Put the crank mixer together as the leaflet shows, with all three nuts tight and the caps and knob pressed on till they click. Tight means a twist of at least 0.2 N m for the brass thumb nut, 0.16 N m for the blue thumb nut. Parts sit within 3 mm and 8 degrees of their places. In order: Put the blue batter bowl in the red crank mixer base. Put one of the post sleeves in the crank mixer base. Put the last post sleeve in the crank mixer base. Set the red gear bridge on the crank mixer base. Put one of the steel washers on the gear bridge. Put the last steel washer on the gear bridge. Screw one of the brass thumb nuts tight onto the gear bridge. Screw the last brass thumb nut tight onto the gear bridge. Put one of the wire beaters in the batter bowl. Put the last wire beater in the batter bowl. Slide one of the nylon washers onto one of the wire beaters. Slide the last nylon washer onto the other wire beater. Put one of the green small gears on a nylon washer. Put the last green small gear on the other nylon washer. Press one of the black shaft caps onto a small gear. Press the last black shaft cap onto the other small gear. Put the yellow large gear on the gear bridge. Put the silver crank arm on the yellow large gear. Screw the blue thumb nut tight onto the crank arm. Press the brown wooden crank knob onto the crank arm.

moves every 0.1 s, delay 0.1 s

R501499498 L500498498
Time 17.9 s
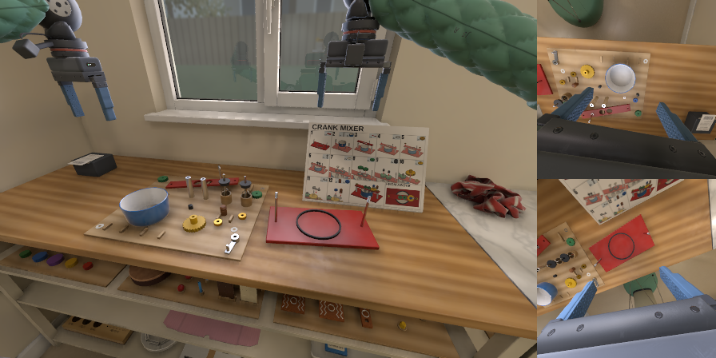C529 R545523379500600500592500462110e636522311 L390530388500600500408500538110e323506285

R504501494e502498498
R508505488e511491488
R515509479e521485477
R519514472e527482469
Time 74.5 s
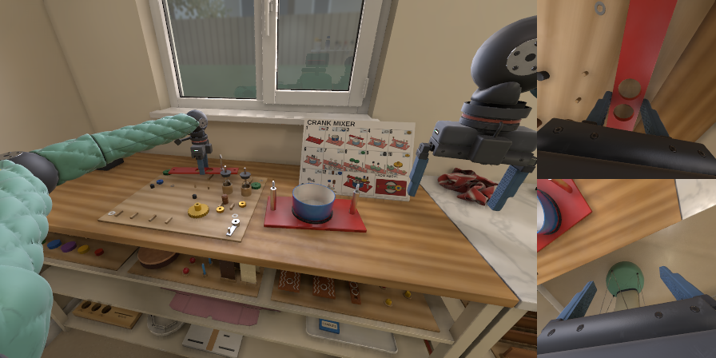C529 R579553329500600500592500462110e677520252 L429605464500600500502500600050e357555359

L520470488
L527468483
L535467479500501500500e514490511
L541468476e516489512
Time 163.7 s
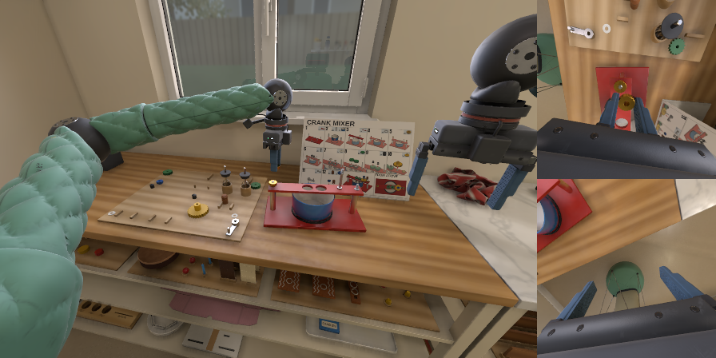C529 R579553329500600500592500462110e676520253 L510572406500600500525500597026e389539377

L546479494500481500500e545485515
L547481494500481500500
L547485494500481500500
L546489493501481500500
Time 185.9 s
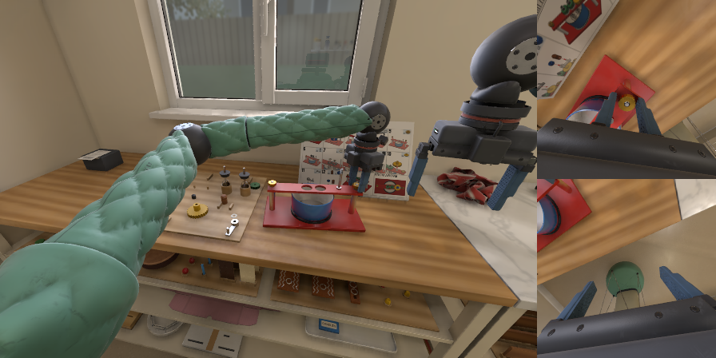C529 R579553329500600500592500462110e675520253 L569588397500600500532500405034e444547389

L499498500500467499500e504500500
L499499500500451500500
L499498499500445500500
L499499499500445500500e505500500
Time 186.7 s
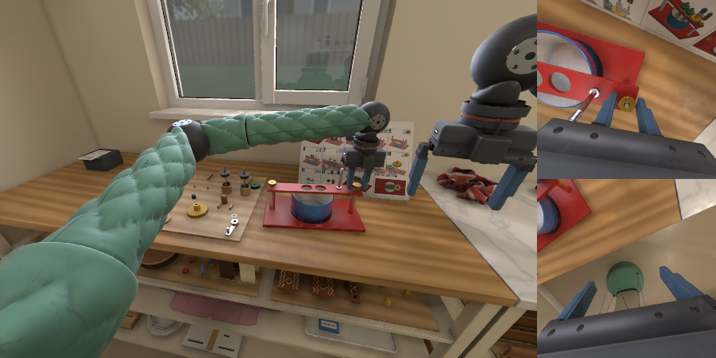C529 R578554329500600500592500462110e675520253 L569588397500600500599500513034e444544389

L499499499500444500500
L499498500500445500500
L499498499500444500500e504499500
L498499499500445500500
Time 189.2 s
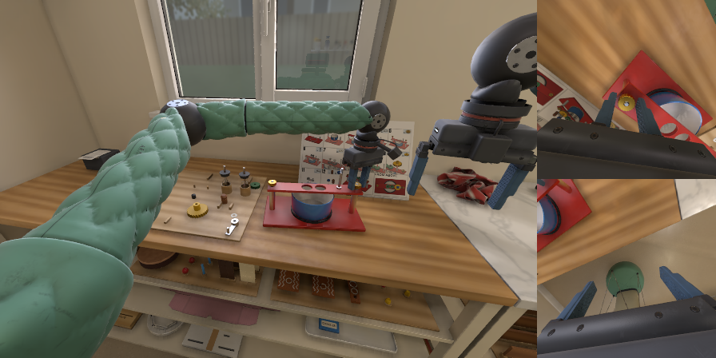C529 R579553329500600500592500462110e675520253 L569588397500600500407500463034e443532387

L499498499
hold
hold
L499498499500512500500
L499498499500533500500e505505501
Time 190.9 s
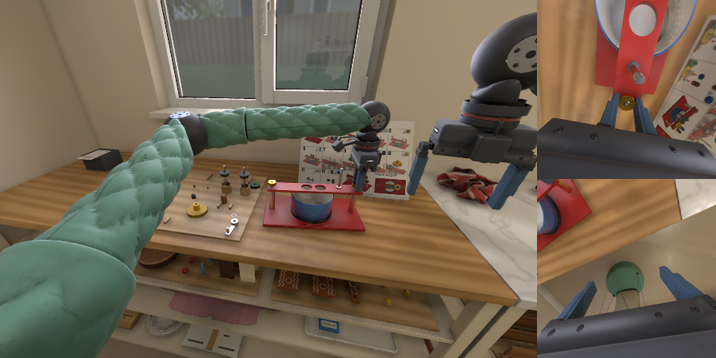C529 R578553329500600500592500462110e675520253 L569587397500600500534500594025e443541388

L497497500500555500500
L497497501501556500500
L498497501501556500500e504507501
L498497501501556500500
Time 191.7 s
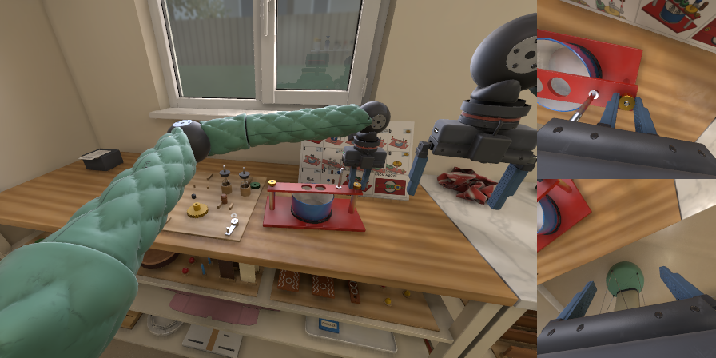C529 R578553329500600500592500462110e675520253 L569588397500600500594500466025e444546389

L499497501501555500500
L499497501500555500500
L499497501500543500500e506506501
L499497501500523499500
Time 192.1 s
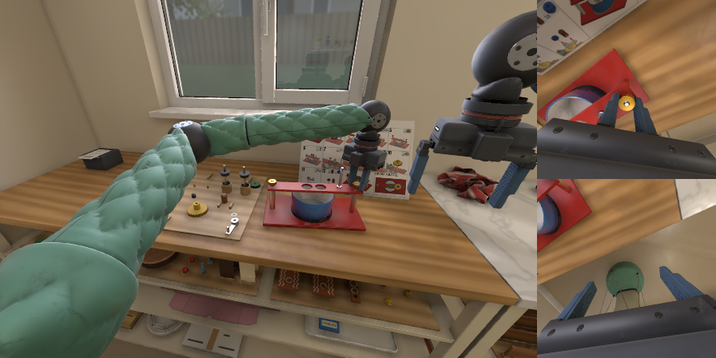C529 R579552329500600500592500462110e675519253 L569587397500600500542500409025e444547389

hold
hold
hold
L500497500501499500514
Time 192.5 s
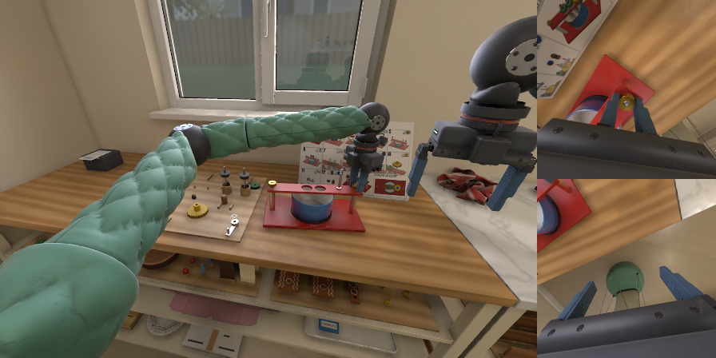C529 R579554329500600500592500462110e676520253 L569588397500600500531500405025e444548389

L500497500501499500509
hold
hold
hold
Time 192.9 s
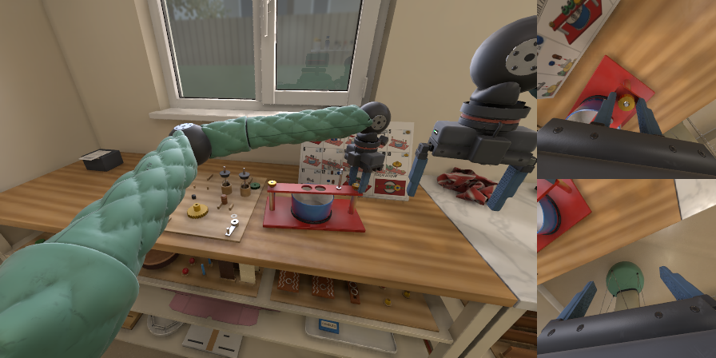C529 R579554329500600500592500462110e675520253 L569588397500600501532501405034e444547389

hold
L498498500500488500500
L498499500500467499500e503501500
L499499499500451499500
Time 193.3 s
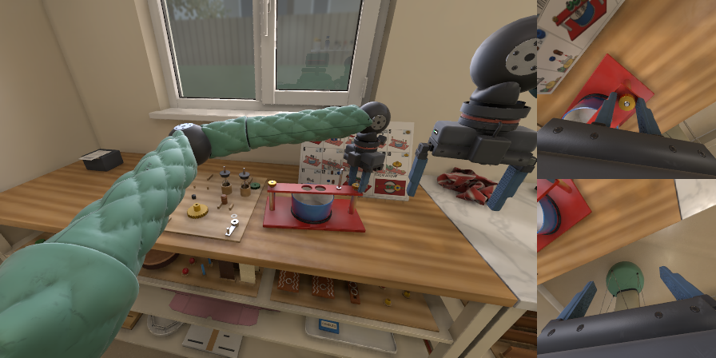C529 R579554329500600500592500462110e675520253 L569588397500600500550500414034e444547389

L499498499500445500500e505500500
L499498499500445500500
L499498499500444500500e505499500
L498499499500444499500e504499500
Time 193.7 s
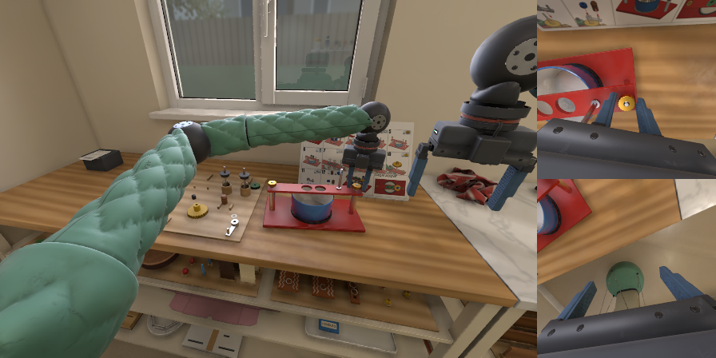C529 R579554329500600500592500462110e675520253 L569588397500600500597500475034e444546389

L499498500500444499500e502495499
L498499500500444500500
L499498499500444500500
L499498499500444500500e505499500
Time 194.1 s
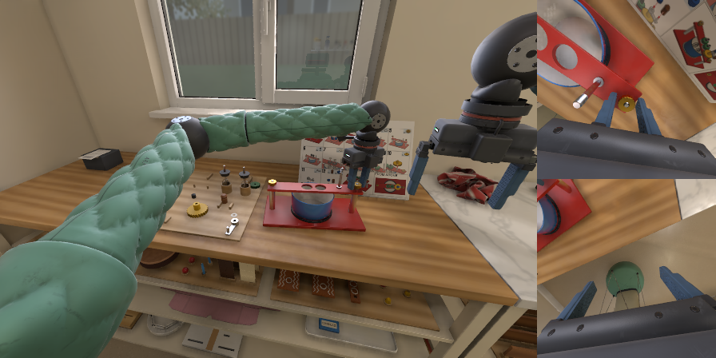C529 R579553329500600500592500462110e675520253 L569587397500600501586500551034e444542388

L499499499500445499500
L499498500500445500500e505498500
L498499499500445500500
L499498499500444500500e503495499
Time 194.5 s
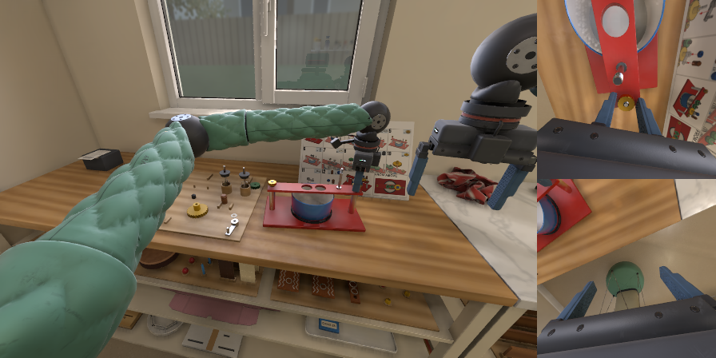C529 R579553329500600500592500462110e675520253 L569588397500600501524500597034e443541388

L499499499500445499500
L499497500500444499500
L498499499500444500500e504499500
L498499499500445500500e503494499
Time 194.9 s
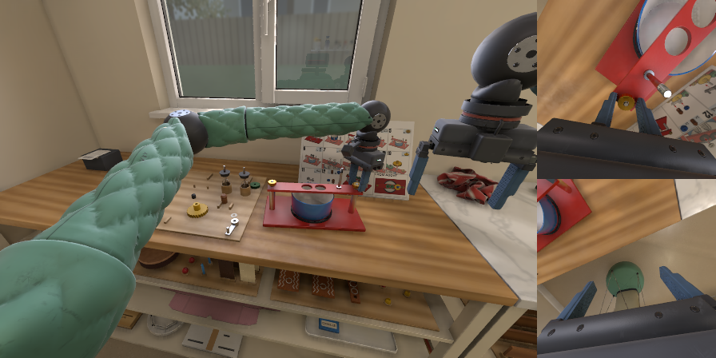C529 R579553329500600500592500462110e675520253 L569587397500600501448499585034e443538388

L499498499500444499500
L499498500500445499500
L499498499500445500500e504496499
L499498499500445500500
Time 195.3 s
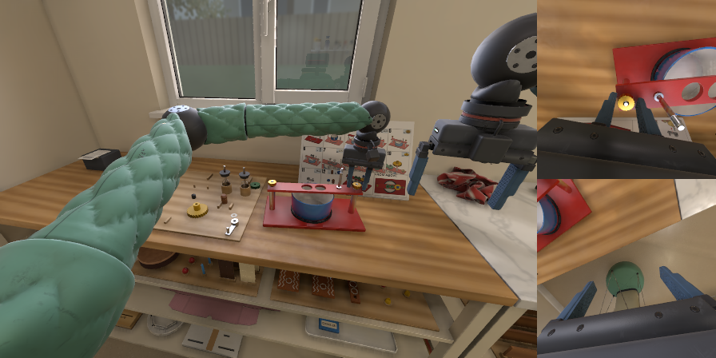C529 R579553329500600500592500462110e675520253 L569588397500600501402500522034e443535387

L499498499500445499500e504494499
L499499500500456499500
L499498500500478499500
hold
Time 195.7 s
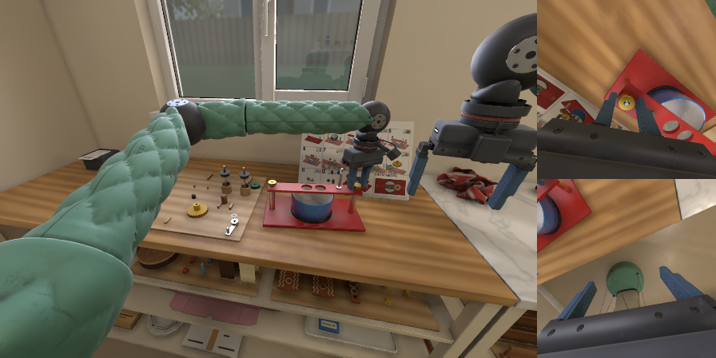C529 R579553329500600500592500462110e675520253 L569588397500600501407500464034e443532387

L498499499500499500500
hold
hold
L499498499500501500481
hold
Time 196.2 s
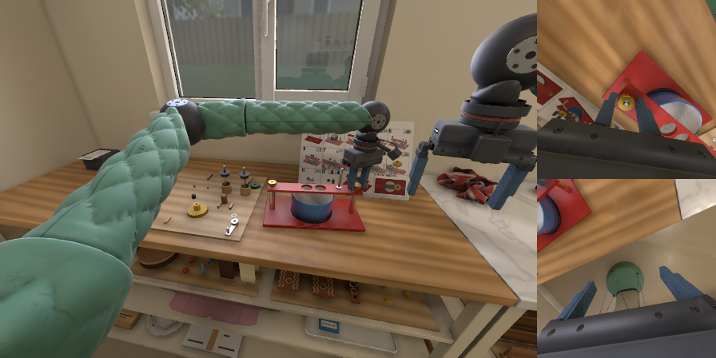C529 R579553329500600500592500462110e675520253 L569588397500600501407500464034e443532387

hold
hold
hold
hold
L499499499500511500500
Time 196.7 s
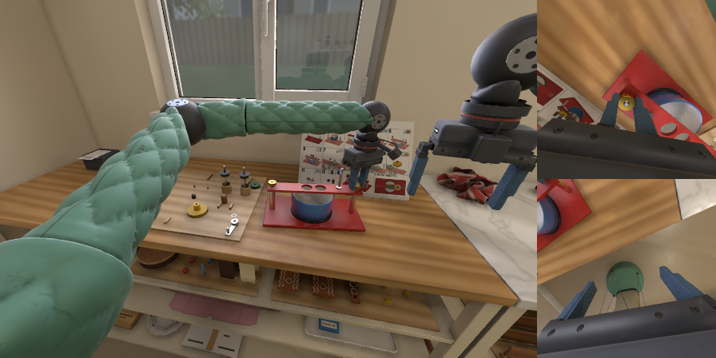C529 R579553329500600500592500462110e675520253 L569587397500600501407500464025e443532387

L499499499500532500500
L499498499500549500500e505511502
L499498499500555500500
L498498499500555500500e505511502
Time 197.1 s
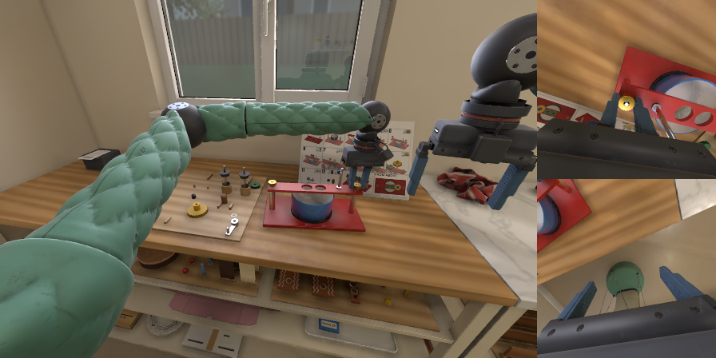C529 R578553329500600500592500462110e675520253 L569587397500600500402500522025e443535387

L498498499500555500500
L498498499500555501500e506511502
L498498499500556501500
L498498499500555500500e505508501
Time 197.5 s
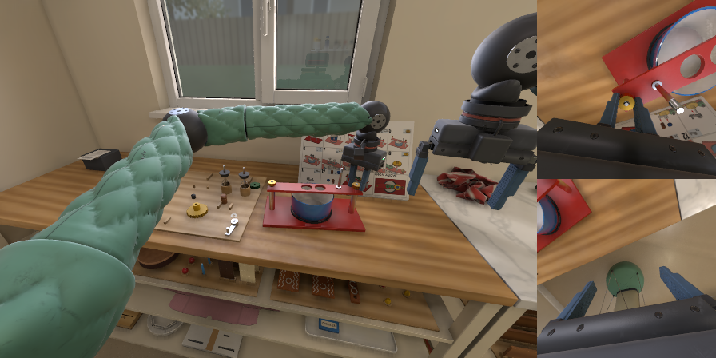C529 R578553329500600500592500462110e675520253 L569588397500600500447500584025e443538388

L498498500500556500500
L498498500500555500500
L498498500500556500500e507511502
L498498500501556500500
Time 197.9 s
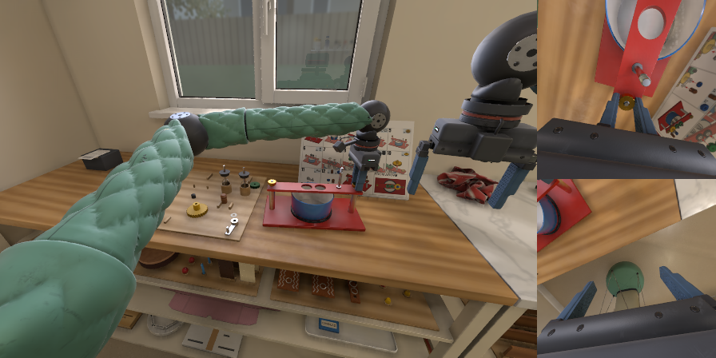C529 R578553329500600500592500462110e675520253 L569587397500600500523500597025e443541388

L498498500501555500500e506507501
L498498500501555500500
L498498500501556500500e506508501
L498498500501556500500
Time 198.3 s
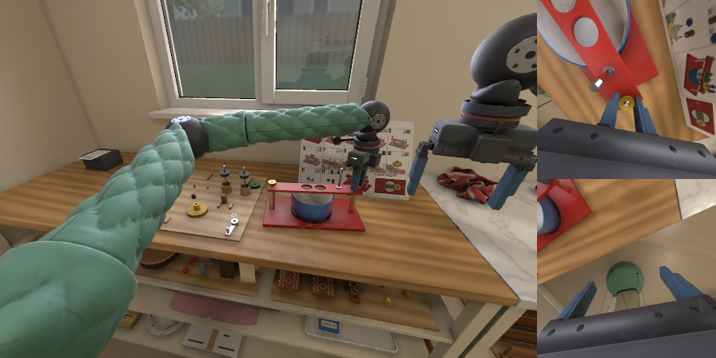C529 R578553329500600500592500462110e675520253 L569588397500600500586500551025e443543388

L498498500501555500500e506507501
L498498500501556500500
L498498500501556500500e504504500
L498498500500556500500
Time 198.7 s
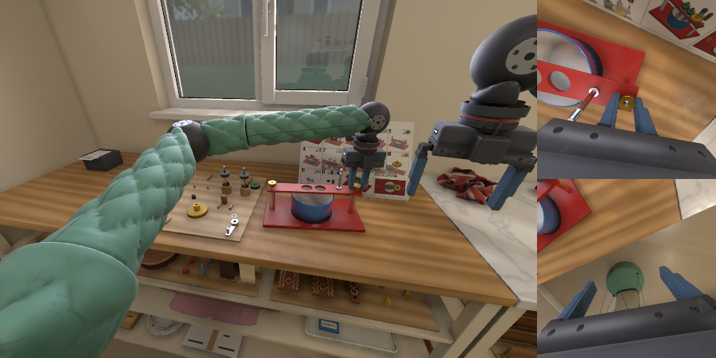C529 R578553329500600500592500462110e675520253 L569588397500600500597500474025e443545389

L499498500500555500500
L499498500500554500500e506507501
L499498500500556500500
L499498500501544500500
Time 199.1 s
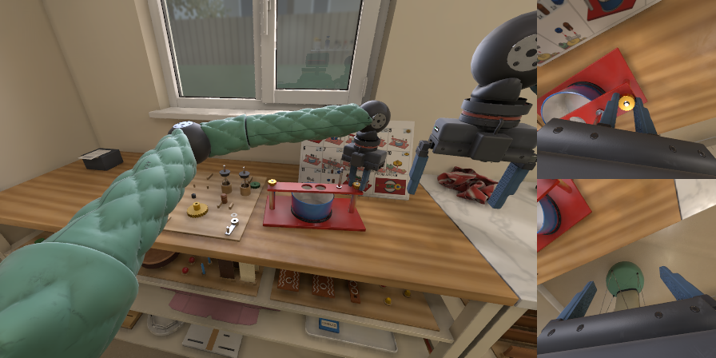C529 R578553329500600500592500462110e675520253 L569588397500600500550500414025e444547389

L499498500501523500500
hold
hold
hold
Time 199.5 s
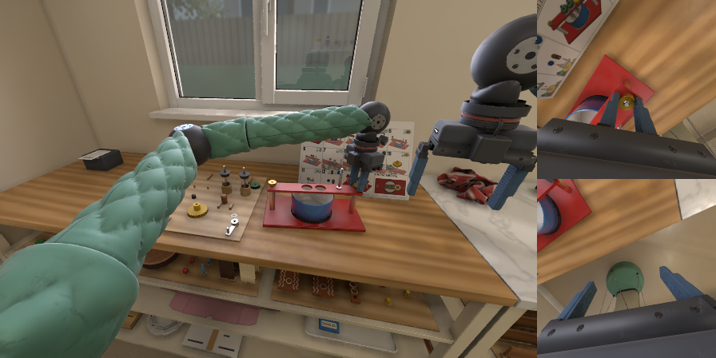C529 R579553329500600500592500462110e675520253 L569588397500600500532500405025e444548389

L499498500500500500515
L499498500500500500509
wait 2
L499498499500488500500e505500500
L499498499500467500500
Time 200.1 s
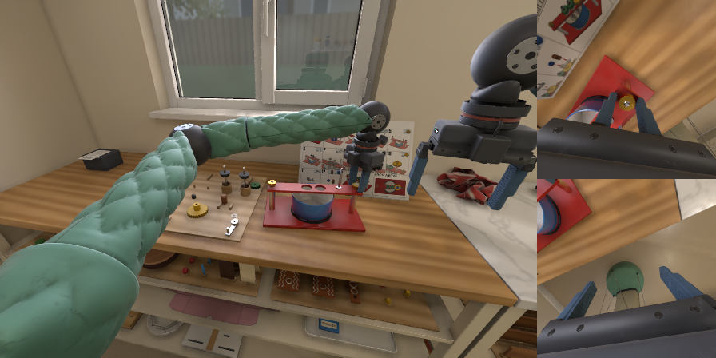C529 R579553329500600500592500462110e675520253 L569588397500600500533500406034e444547389

L498498499500451500500e504499500
L498499499500444500500
L499498500501445500500e504499500
L499499500501444500500e505499500
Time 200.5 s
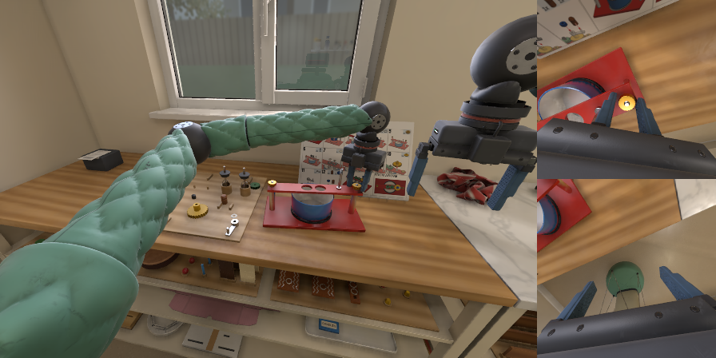C529 R579554329500600500592500462110e675520253 L569588397500600500586500448034e444546389

L499498499500446499500e502496499
L498499499500444499500
L498498499500445500500
L499497499500445500500e504497500
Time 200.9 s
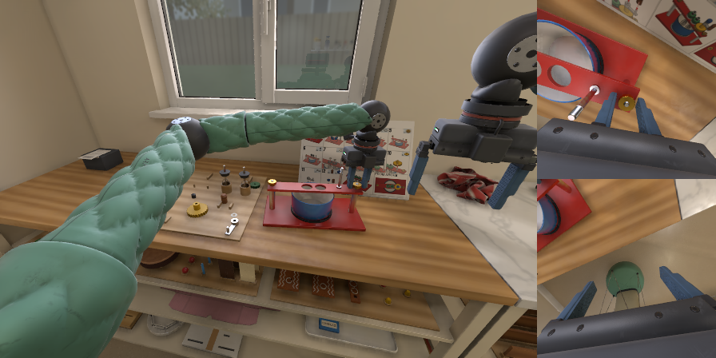C529 R579552329500600500592500462110e675519253 L569587397500600500597500524034e443543388

L499499499500445500500
L499499500500445500500
L499500499500444500500e504501500
L499498500500445499500
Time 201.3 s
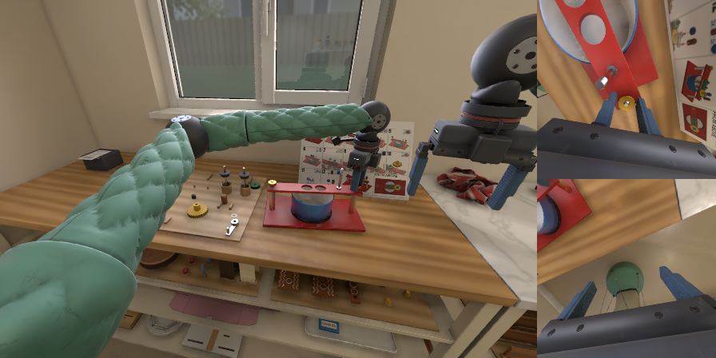C529 R579553329500600500592500462110e675520253 L569588397500600500552500586034e444542388

L499498499500444499500e502495499
L498498499500444500500
L499498499500444500500
L499499499500445500500e505498500
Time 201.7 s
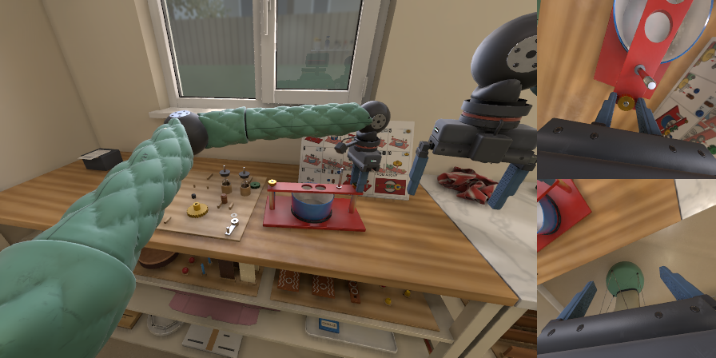C529 R579553329500600500592500462110e675520253 L569587397500600501474499597034e443538388

L499499500500445499500
L498498500500445499500e504497500
L498498499500444499500
L499498499500445500500e506495499
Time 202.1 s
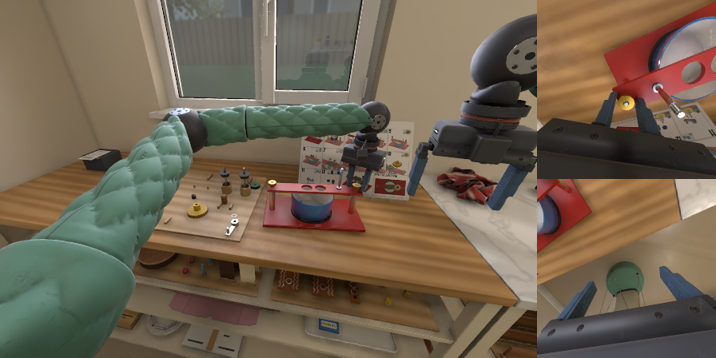C529 R578554329500600500592500462110e675520253 L569588397500600500414500550034e443536387

L499498499500444500500
L499498499500444500500e506495499
L499498499500455499500
L499498500500477499500
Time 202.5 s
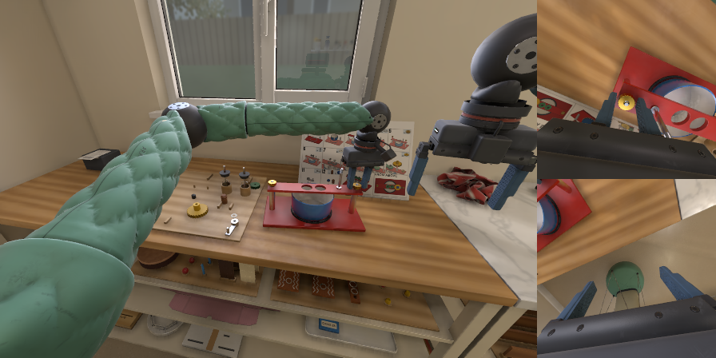C529 R579553329500600500592500462110e675520253 L569588397499600500403500475034e443533387

hold
hold
L499499499
hold
hold
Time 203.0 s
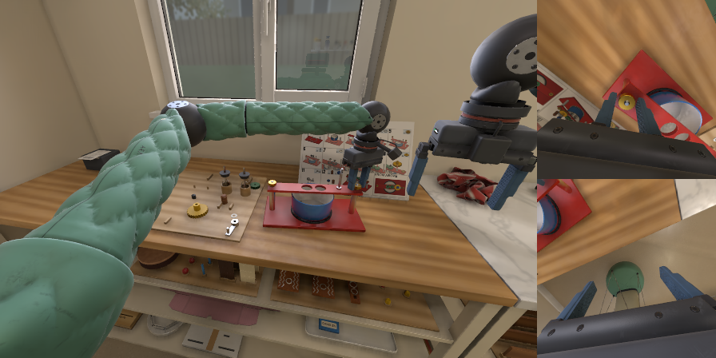C529 R579553329500600500592500462110e675520253 L569588397500600500407500464034e443533387

hold
L499499499
hold
hold
hold
L499498499500500500481
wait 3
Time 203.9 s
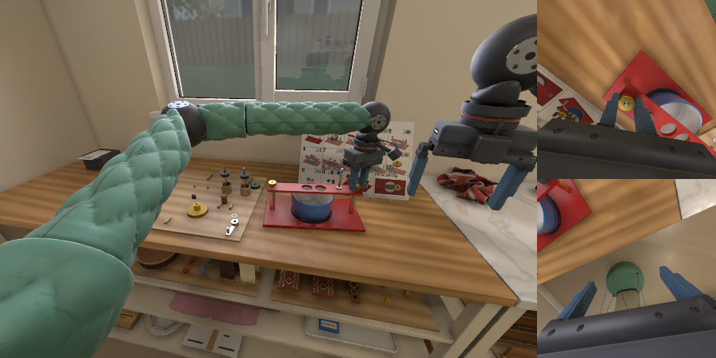C529 R579553329500600500592500462110e675520253 L569588397500600500407500464026e443533387

L499498500500512500500
L499498500500532500500e505506501
L499498500500548500500
L499498500500554500500
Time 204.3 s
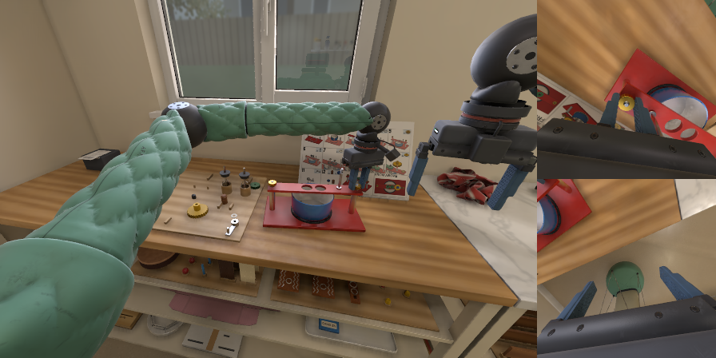C529 R579553329500600500592500462110e675520253 L569588397500600500400500492025e443534387

L499498500500555500500e505511502
L499498500500555500500
L499498500500555500500
L499498500500555500500e506511502
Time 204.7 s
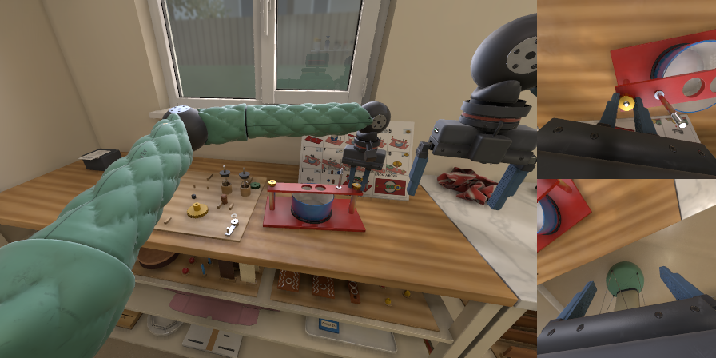C529 R579553329500600500592500462110e675520253 L569588397500600500424500565025e443538388

L499498499500554500500
L499498499500555500500e505508501
L499498500500555500500
L499498500500554500500e505509501
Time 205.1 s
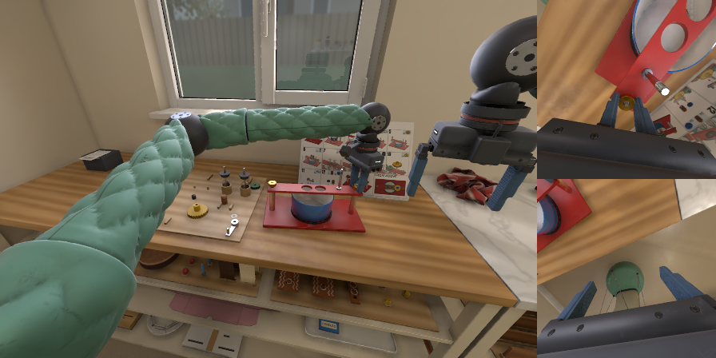C529 R579553329500600500592500462110e675520253 L569588397500600500492500600025e444540388

L499498500500554499500
L499498499500554499500e503508501
L499498499500555500500
L499498499500555500500
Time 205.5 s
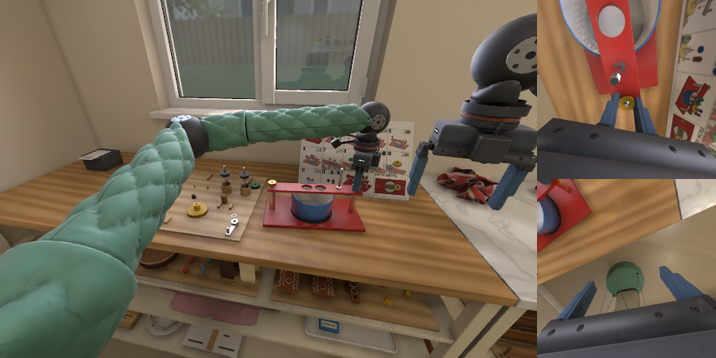C529 R579553329500600500592500462110e675520253 L569588397500600500564500577025e444542388

L499498500500555500500e505509501
L499498500500555500500
L499498500501556500500
L499498499500556500500e506509501
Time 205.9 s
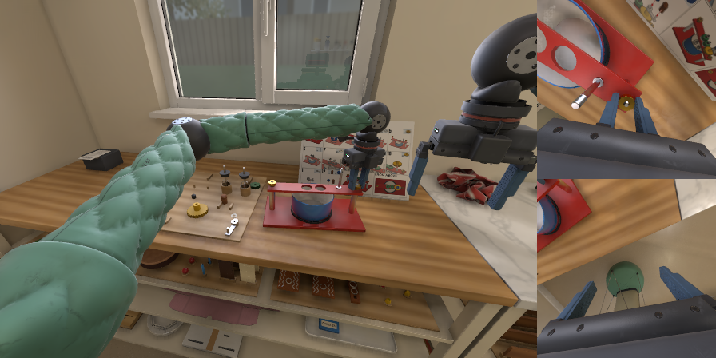C529 R579553329500600500592500462110e675520253 L569588397500600500599500510027e444545389

L499498499500543500500
L499498499500523500500
hold
hold
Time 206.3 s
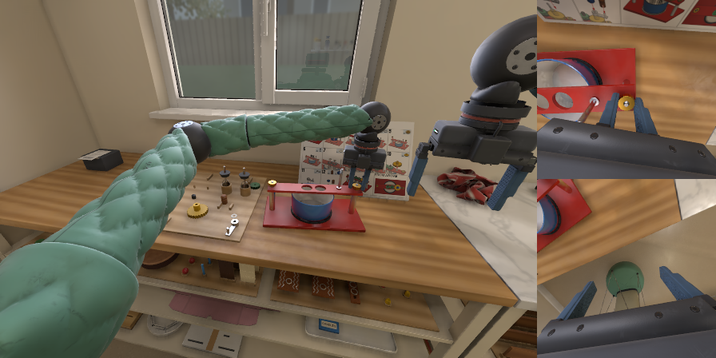C529 R579553329500600500592500462110e675520253 L569588397500600500593500462026e444546389

hold
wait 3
L499499499500509499500
L499499499500516499500e503502500
L499499499500513500500
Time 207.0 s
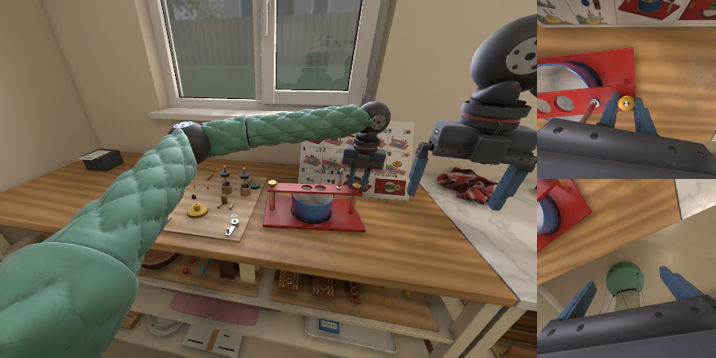C529 R579553329500600500592500462110e675520253 L569588397500600500588500452026e444546389

L499498499500505500500
hold
hold
hold
L499498499500501500515
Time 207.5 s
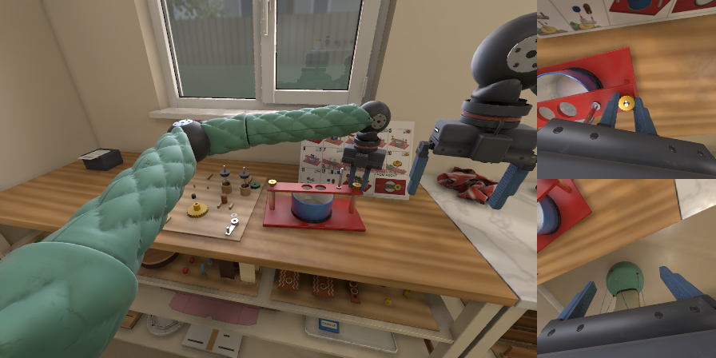C529 R579553329500600500592500462110e675520253 L569587397500600500586500449025e444545389

L499498499500501500510
hold
hold
hold
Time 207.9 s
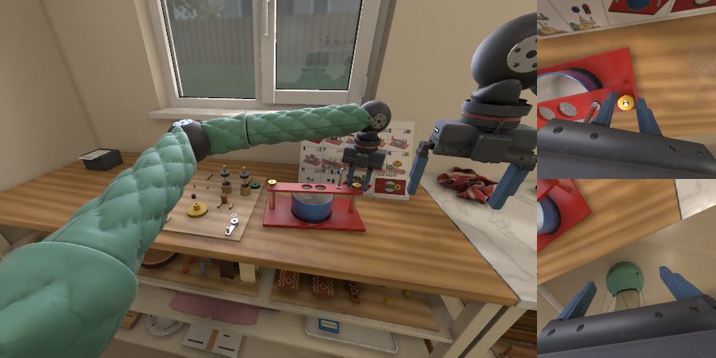C529 R579553329500600500592500462110e675520253 L569587397500600500585500448035e444545389

hold
L499499500
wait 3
L498489499
L498478499
L496465500500499500500
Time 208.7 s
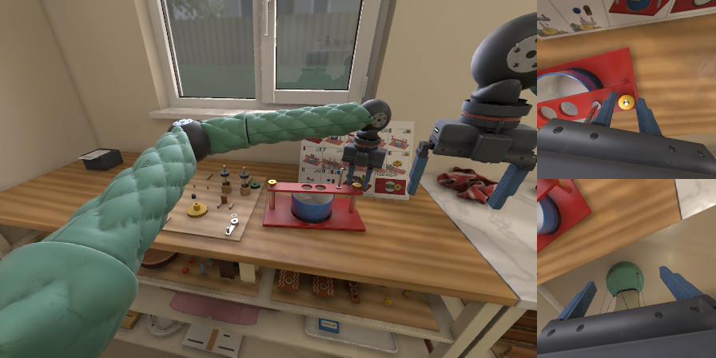C529 R579553329500600500592500462110e675520253 L569584397500600500585500448035e444543388

L493459501500498500500
L485453504500496500500e494480497
L476452507500494500500
L464456511500491500500
